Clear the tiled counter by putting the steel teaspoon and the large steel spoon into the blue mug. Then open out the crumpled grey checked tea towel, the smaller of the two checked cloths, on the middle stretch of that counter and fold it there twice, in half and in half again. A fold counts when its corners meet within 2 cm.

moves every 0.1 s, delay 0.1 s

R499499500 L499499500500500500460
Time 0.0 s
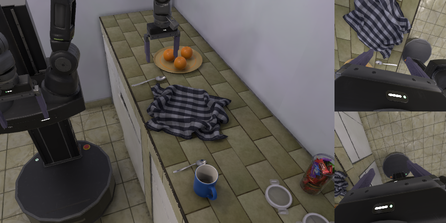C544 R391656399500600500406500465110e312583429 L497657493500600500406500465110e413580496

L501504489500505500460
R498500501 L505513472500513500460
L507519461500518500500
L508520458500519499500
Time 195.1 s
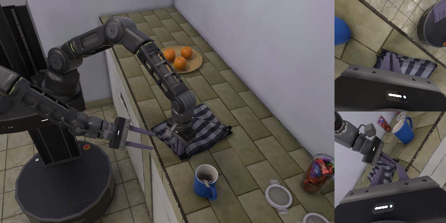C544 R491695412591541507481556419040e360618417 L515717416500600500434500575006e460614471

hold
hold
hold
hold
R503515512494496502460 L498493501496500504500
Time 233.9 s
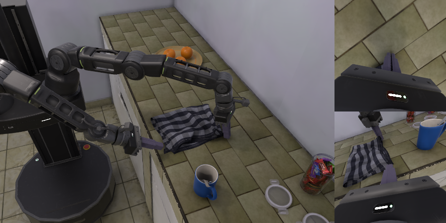C544 R499710418585550516518500402000e370630423 L568718440521597489453500412002e472649469

R530503501
R526505502
R518510503
R510513504
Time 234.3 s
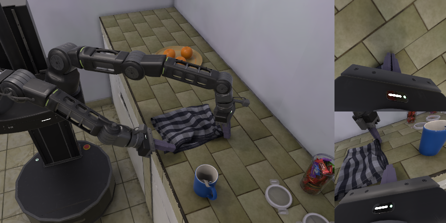C544 R512712418585550516519500402000e377646431 L569718440522597489453500412002e472649469

R504513504
R500511503
R498506501
hold
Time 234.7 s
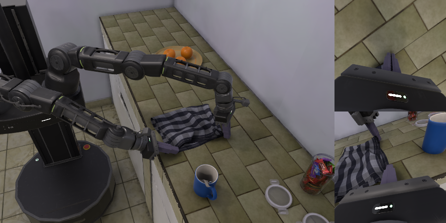C544 R514717419585550516518500402000e378659433 L569718440522597489453500412002e472649469

hold
L502499501499499496500
R497504501 L504499502499498493500
L504497503499498492500
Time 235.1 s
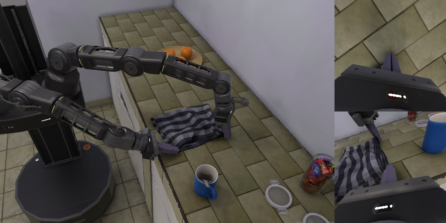C544 R514717419586549516518500402000e378659433 L570719440525596488454501411002e471645469

L504497503499498492500
L503497502499498495500
hold
L501499501500500499500
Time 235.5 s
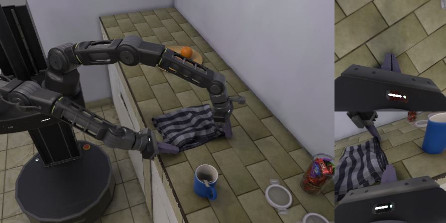C544 R514717419586549516518500402000e378660433 L571718440533594488457504410002e469633470

hold
hold
hold
L498499501
L496499501500500500522
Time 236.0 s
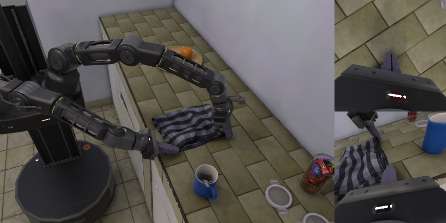C544 R515717419586549516518500402000e378660433 L571718440534593488457504410002e469633470

L497499500
L498499500
hold
hold
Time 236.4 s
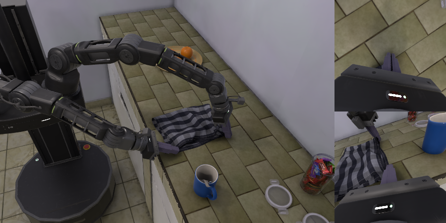C544 R515717419586549516518500402000e378660433 L570718440533593488457504410005e468632470

hold
hold
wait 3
L500498500500500499476
L504492500
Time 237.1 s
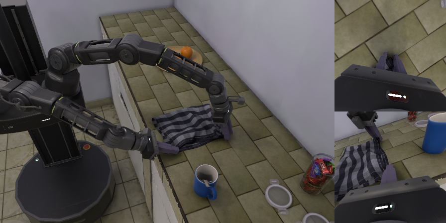C544 R515717419586549516518500402000e378660433 L570718440534593488457504410024e468632470

L509487500500499500500
L508487502499492500500
L503490505499486499500
L501490506499484498500
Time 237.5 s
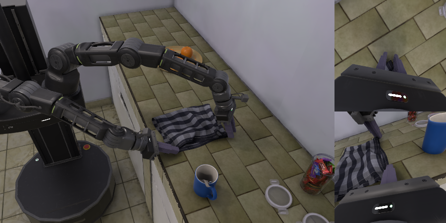C544 R515717419586549516518500402000e378660433 L574715440534593489462503408019e469636469

L500491506499483498500
L500492507499482498500
L498494506499483499500
L496497505499483499500
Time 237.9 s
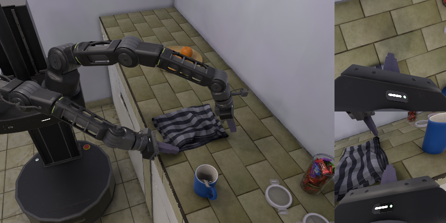C544 R515717419586549516518500402000e378660433 L574711443539592497487503401000e467632466

L494499504499483499500
L492500503499483500500
L491502503499484500500
L489505501499489500500
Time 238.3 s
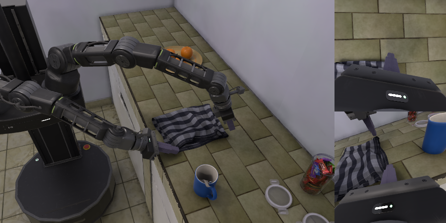C544 R515717419586549516518500402000e378660433 L573711445539592506513501401000e466631463

L487507500499494500500
L486509498500497500500
L486510497
L490511498
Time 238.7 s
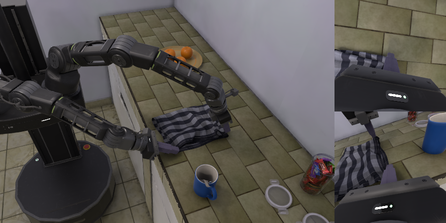C544 R515717419586549516518500402000e378660433 L568715444538592509524500403000e463628460

L494510499
L497506500
hold
hold
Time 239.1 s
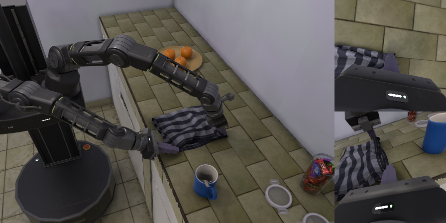C544 R515717419586549516518500402000e378660433 L565718444538592510524500403000e462627458

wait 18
L499501501
L500502501
L503502502
L505502503
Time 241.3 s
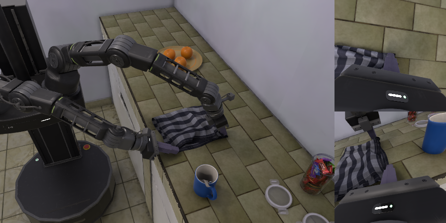C544 R514717419586549516518500402000e378660433 L566719444538592510524500403000e462628459

L506502503
L506502503
L507502503
L507502504
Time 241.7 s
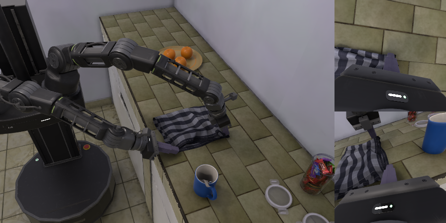C544 R514717419586549516518500402000e378660433 L569719444538592510524500403000e464631459

L507502504
R496504500 L507502504
L507501503
L506501503
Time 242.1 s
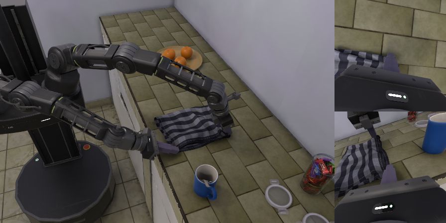C544 R515717419586549516518500402000e378660433 L572719445538592510525500403000e467637461

L504501503
L502501502
hold
hold
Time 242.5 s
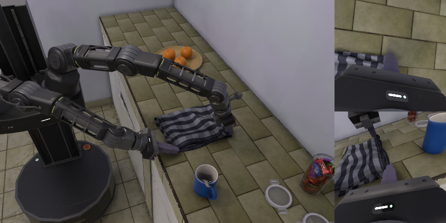C544 R514717419586549516518500402000e378660433 L573719445538592510524500403000e467639461

hold
R494495499
R491486497
R487480495
R485482495
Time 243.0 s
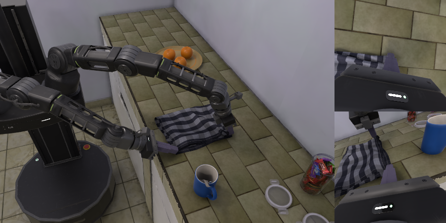C544 R513715418585550516518500402000e378654432 L574719445538592510524500403000e467639461

R489488497
R494495499
hold
hold
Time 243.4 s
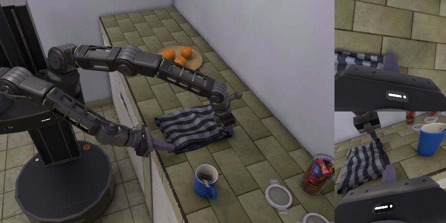C544 R509710416585550516518500402000e376643430 L574719446538592510525500403000e467639461

R498499501
hold
R500500501
R508506501501503497500
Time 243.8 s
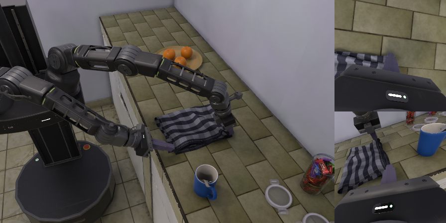C544 R509710416585550516518500402000e377643430 L574719445538592510525500403000e467639461

R515513501501506495500
R513517501500505496500
R508516502500503497500
R503513501
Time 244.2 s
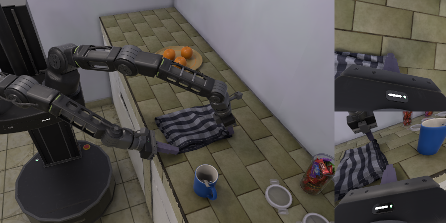C544 R515716417588546511512500401000e378653432 L574719446538592510525500403000e467639461

R500510501
R497509501
hold
R497509501
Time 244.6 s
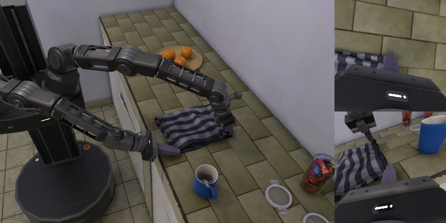C544 R516717416590543510512500401000e378660432 L573719446538592510524500403000e467639461

hold
R496509501
hold
hold
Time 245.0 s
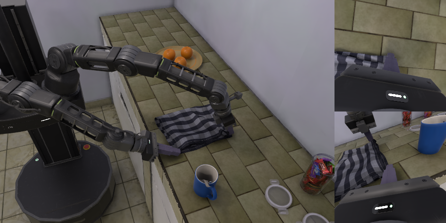C544 R516717416590543511512500401000e378660432 L573719446538592510525500403000e468639461

L495495499
L491490497
L486492493
L483498491
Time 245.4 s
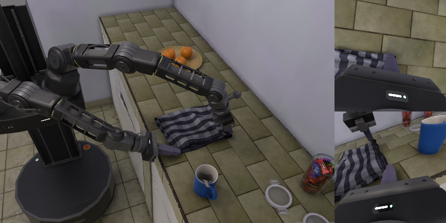C544 R516717416590543511512500401000e378660432 L571716445538592510524500403000e466636461

L488504494
L496507499
L499506500
L499502500
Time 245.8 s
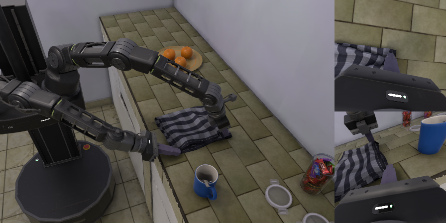C544 R516717416590543511512500401000e378660432 L568718442538592510524500403000e464631458

hold
hold
L503502501
L506502503
L508502504
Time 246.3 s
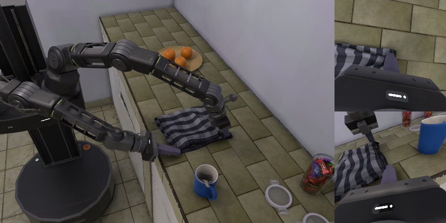C544 R516717416590543510512500401000e378661432 L569718442538592510524500403000e464632459

L509502504
L509501504
L508501505
L506502504
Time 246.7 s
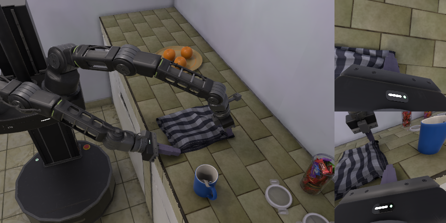C544 R516717416590543510511500401000e378661432 L572718443538592510524500403000e467638460

hold
hold
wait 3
R495508501
R495507501
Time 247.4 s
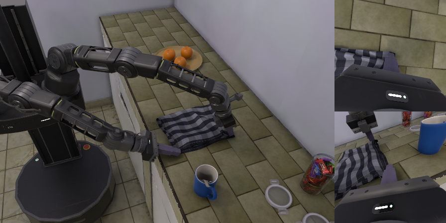C544 R516717416590543510511500401000e378661432 L573719444538592509524500403000e468641461

R495506501
hold
hold
hold
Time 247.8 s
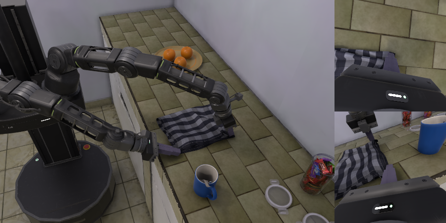C544 R516717416590543510511500401000e378660432 L573719444538592509524500403000e468641461

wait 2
R496505501
R496504501
R496503501
R496501501
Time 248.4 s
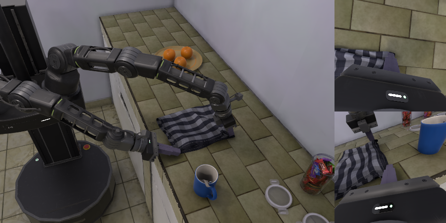C544 R516717416589543510511500401000e378660432 L573719444538592509524500403000e468641461

R496500501
hold
R497499501
hold
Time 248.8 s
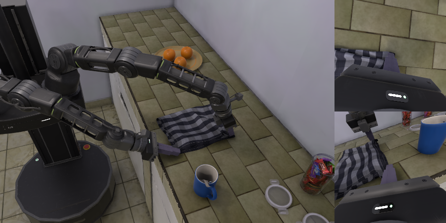C544 R516717416589544510511500401000e378658432 L574719444538592509524500403000e468640461

hold
hold
hold
R497500501
hold
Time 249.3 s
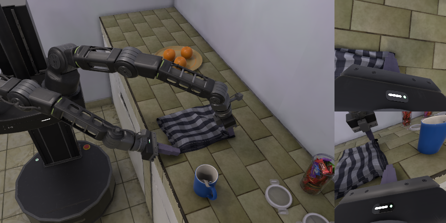C544 R516717417589545510512500401000e378658432 L574719444538592509524500403000e468640461

R497499501
hold
hold
R491489499
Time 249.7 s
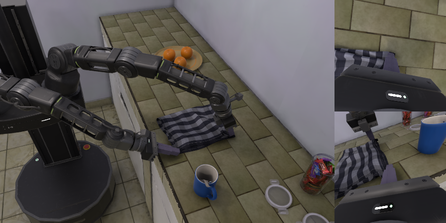C544 R515717417589545510512500401000e378657432 L574719444538592509524500403000e468640461

R484479497
R479475495e488456480
R477480495
R483486498
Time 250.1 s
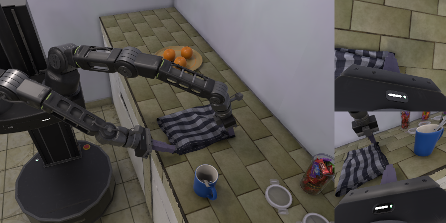C544 R509709415589544510511500401000e375643426 L574718444538592509524500403000e468640461

R491494500
hold
hold
hold
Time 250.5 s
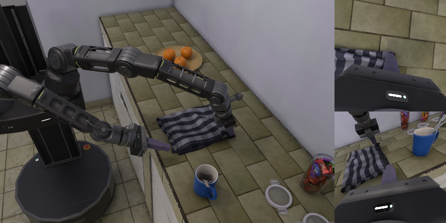C544 R506707414589545510512500401000e372636423 L574719444538592509524500403000e468640461

hold
L499489501
L500475498499500500500
L500462491495499500500
L495457484492499500500
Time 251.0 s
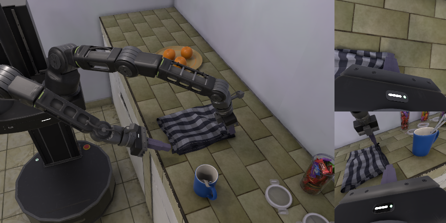C544 R506707414589545510512500401000e372636423 L574714443538592509524499403000e468639461

L482464480493498504500
R498499501 L468475477495498508500
L458487478496498510500
L453495481497497511500
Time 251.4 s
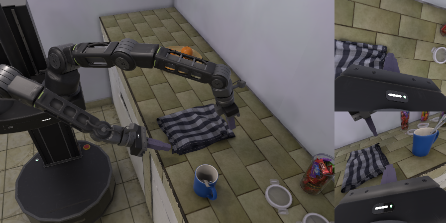C544 R506707414589545510512500401000e372636423 L568699435532595501527491404000e465631461

L451499482498497511500
L451502482499497511500
L452508483500497511500
L454515486500497511500
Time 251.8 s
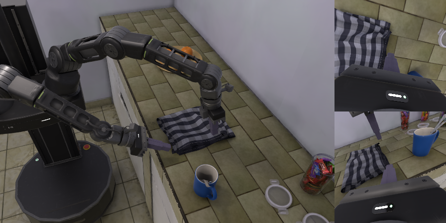C544 R506707414589545510512500401000e372636423 L547699426517599499533493406000e458618459

L458522489500497510500
L465524491501498509500
L478517495501499506500
L490507499
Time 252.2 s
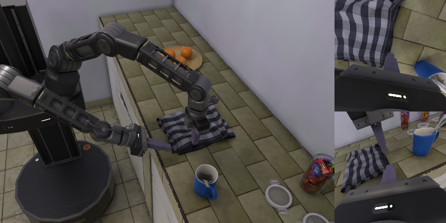C544 R506707414589545510512500401000e372636423 L530708420502600500537499407000e455616457

hold
hold
hold
hold
R503509505 L501508500
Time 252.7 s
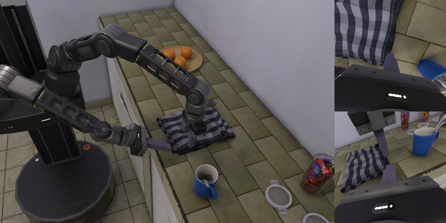C544 R506707414589545510512500401000e372636423 L528710420500600500538500407000e455616456

R507519509 L503516500
R509523510 L504519500
R508519507 L504516500
R504515505 L501513501
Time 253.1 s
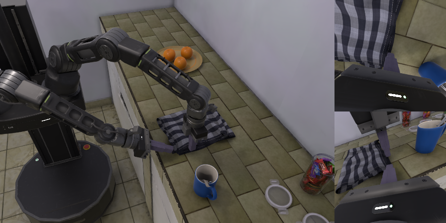C544 R509714417589545510512500401000e375644425 L529716420500600500538500407000e457620455

R501510502 L499509501
R499506501 L498505500
R498507501
hold
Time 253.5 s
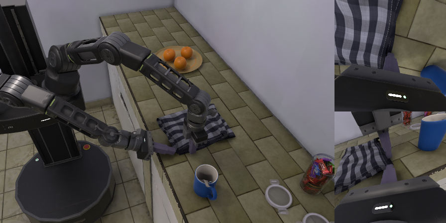C544 R511717418589544510512500401000e376650427 L530720420500600500538500407000e458622454

hold
hold
R500506500
R503506500
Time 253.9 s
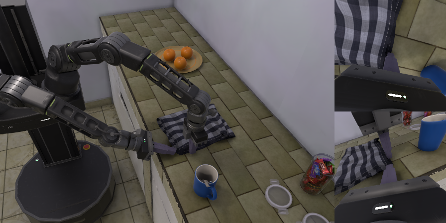C544 R512717418589543510512499401000e376650427 L530720420500600500538500407000e458623454

R504506500
R505506500
R505506499
R504506500
